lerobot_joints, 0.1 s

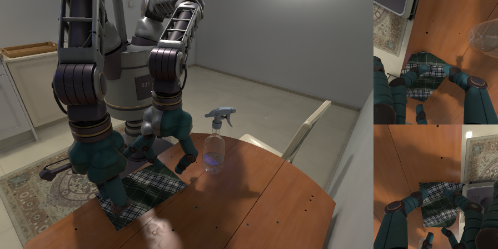R joints 6 53 -39 80 18 45 145, 696 -564 848, -1 0 -100, -99 11 1, 44, tips 0 -37 232, 37 164 206, 0 35 234, -37 164 207. L joints -22 88 36 48 -58 72 -95, 712 -351 848, -1 0 -100, 90 43 -1, 44, tips 0 38 232, 37 -161 210, 0 -35 234, -37 -162 208. Torso joints 120. Camera 1115 -720 1354, -56 64 -53, 74 67 2
{"right_j1.pos": 5.7, "right_j2.pos": 53.5, "right_j3.pos": -39.2, "right_j4.pos": 79.9, "right_j5.pos": 18.2, "right_j6.pos": 44.9, "right_j7.pos": 145.3, "right_grip.pos": 22, "right_thumb_x.pos": 0.0, "right_thumb_y.pos": -37.5, "right_thumb_z.pos": 232.0, "right_index_x.pos": 36.8, "right_index_y.pos": 164.0, "right_index_z.pos": 206.3, "right_middle_x.pos": 0.0, "right_middle_y.pos": 34.9, "right_middle_z.pos": 234.5, "right_ring_x.pos": -36.8, "right_ring_y.pos": 163.9, "right_ring_z.pos": 206.5, "left_j1.pos": -21.7, "left_j2.pos": 88.1, "left_j3.pos": 36.4, "left_j4.pos": 48.2, "left_j5.pos": -58.3, "left_j6.pos": 71.8, "left_j7.pos": -94.9, "left_grip.pos": 22, "left_thumb_x.pos": 0.0, "left_thumb_y.pos": 37.6, "left_thumb_z.pos": 231.6, "left_index_x.pos": 36.8, "left_index_y.pos": -160.9, "left_index_z.pos": 209.7, "left_middle_x.pos": 0.0, "left_middle_y.pos": -34.7, "left_middle_z.pos": 234.4, "left_ring_x.pos": -36.8, "left_ring_y.pos": -162.4, "left_ring_z.pos": 208.4, "t1.pos": 119.7}

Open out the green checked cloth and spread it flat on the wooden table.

{"right_j1.pos": 5.9, "right_j2.pos": 54.3, "right_j3.pos": -38.6, "right_j4.pos": 79.5, "right_j5.pos": 18.6, "right_j6.pos": 44.2, "right_j7.pos": 146.7, "right_grip.pos": 22, "right_thumb_x.pos": 0.0, "right_thumb_y.pos": -38.0, "right_thumb_z.pos": 232.1, "right_index_x.pos": 36.9, "right_index_y.pos": 164.2, "right_index_z.pos": 206.0, "right_middle_x.pos": 0.0, "right_middle_y.pos": 35.3, "right_middle_z.pos": 235.1, "right_ring_x.pos": -36.9, "right_ring_y.pos": 163.8, "right_ring_z.pos": 207.0, "left_j1.pos": -22.5, "left_j2.pos": 90.9, "left_j3.pos": 37.6, "left_j4.pos": 43.1, "left_j5.pos": -60.1, "left_j6.pos": 72.8, "left_j7.pos": -114.2, "left_grip.pos": 22, "left_thumb_x.pos": 0.0, "left_thumb_y.pos": 37.4, "left_thumb_z.pos": 231.4, "left_index_x.pos": 36.9, "left_index_y.pos": -165.4, "left_index_z.pos": 205.3, "left_middle_x.pos": 0.0, "left_middle_y.pos": -35.1, "left_middle_z.pos": 234.5, "left_ring_x.pos": -36.9, "left_ring_y.pos": -164.7, "left_ring_z.pos": 206.2, "t1.pos": 120.0}
